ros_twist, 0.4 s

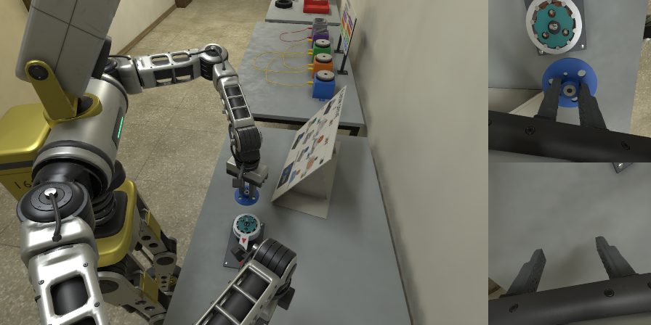R 380 -322 133, 0 0 -100, 64 77 0, 70. L 396 8 126, 0 1 -100, -76 65 1, 24. Base. Camera 293 -525 786, 12 70 -70, 98 -18 0

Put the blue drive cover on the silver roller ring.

right_twist: {linear: {x: 0.000, y: 0.000, z: 0.000}, angular: {x: 0.00, y: 0.00, z: 0.00}}
right_gripper: {position: 0.070}
left_twist: {linear: {x: -0.030, y: -0.155, z: 0.006}, angular: {x: 0.00, y: -0.01, z: -0.37}}
left_gripper: {position: 0.014}
cmd_vel: {linear: {x: 0.000, y: 0.000}, angular: {z: 0.000}}
